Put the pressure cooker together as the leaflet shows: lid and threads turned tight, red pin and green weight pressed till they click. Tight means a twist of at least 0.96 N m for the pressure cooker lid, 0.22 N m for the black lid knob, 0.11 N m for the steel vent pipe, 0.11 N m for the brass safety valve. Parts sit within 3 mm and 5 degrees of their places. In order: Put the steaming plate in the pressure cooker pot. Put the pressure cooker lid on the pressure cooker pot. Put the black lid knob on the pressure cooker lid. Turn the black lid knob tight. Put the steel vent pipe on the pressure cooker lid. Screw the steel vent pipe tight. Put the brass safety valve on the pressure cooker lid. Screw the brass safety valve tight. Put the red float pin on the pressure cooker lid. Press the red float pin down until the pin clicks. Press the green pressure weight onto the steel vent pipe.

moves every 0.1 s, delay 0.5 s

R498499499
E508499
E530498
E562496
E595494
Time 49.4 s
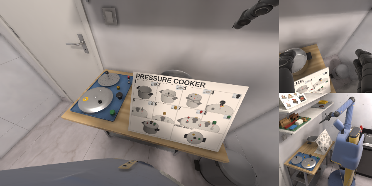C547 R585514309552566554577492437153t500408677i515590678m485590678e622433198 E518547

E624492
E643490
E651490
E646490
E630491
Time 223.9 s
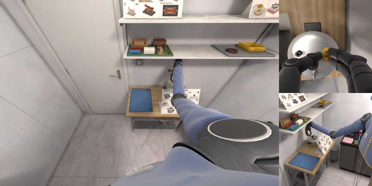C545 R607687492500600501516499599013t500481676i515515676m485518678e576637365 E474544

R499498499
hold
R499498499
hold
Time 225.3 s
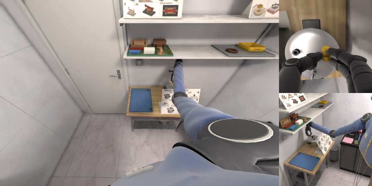C545 R608692492500600500516500599013t500481676i515514676m485518678e576637366 E474544

hold
hold
hold
R499499498
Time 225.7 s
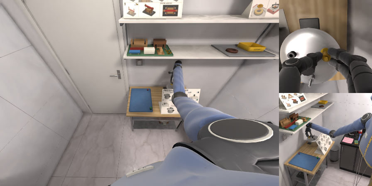C545 R608697493500600500516500599013t500481676i515514676m485518678e576637366 E474544

R499500498
R500501498
R500502499
R500502499
R499502498
R499503498
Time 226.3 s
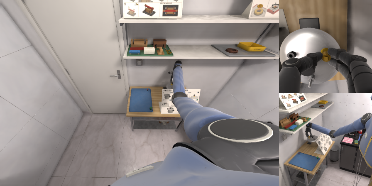C545 R608697493500600500516500599013t500481676i515514676m485518678e576637365 E474544

R499496499
hold
hold
hold
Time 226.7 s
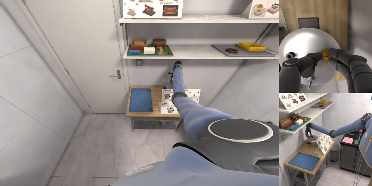C545 R608698493500600500516500599013t500481676i515514676m485518678e576637366 E474544

hold
hold
R499496499500502500500
R499498499500507500500
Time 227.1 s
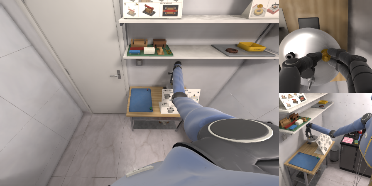C545 R608699493500600500516500599013t500480677i515514676m485517677e576637365 E474544

R499500498500514500500
R499500498500524500500
R500499499500531500500
R500499499500533500500
R499498499500533500500
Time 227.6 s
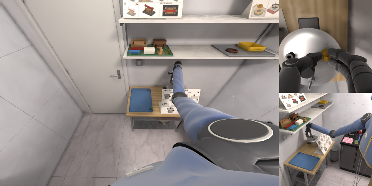C545 R608698493500600500519500598013t500480677i515514676m485518677e576636366 E474544

R499499499500534500500
R500499498500534500500
R500498498500533499500
R500498498500533499500
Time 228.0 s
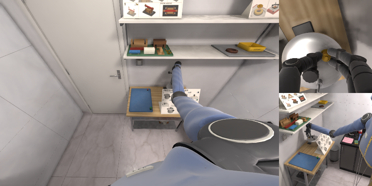C545 R608699493500600500552500585013t500481676i515514676m485517677e575635367 E474544

R500498498500534500500
R500498498500534500500
R500498498500529500500
R500499497500517499500
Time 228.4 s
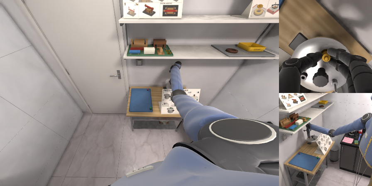C545 R608699493499600500587501550013t500481676i515514676m485518677e573632370 E474544

Ri500499500
hold
R500498497
R500498497500500500500t500504499m500496499
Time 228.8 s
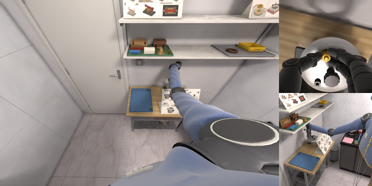C545 R608699493499600500600501504013t500481676i515514676m485518677e571627373 E474544

R500498497500502500500t500501500i500499500m500499500
R499497496500497500500t500499500i500501500m500501500
R499497496500478500500t500498500i500503500m500502500
R500498496500460500500t500497500i500503500m500503500
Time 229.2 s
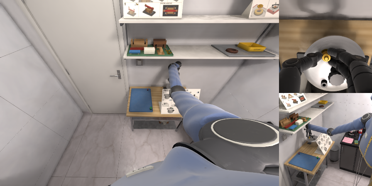C545 R608699493500600500600500494013t500481676i515514676m485518677e571627373 E474544

R501498496500449500500
R500497496500445500500
R500497497500444500500
R501497497500446500500t500505500i500503501m500496500
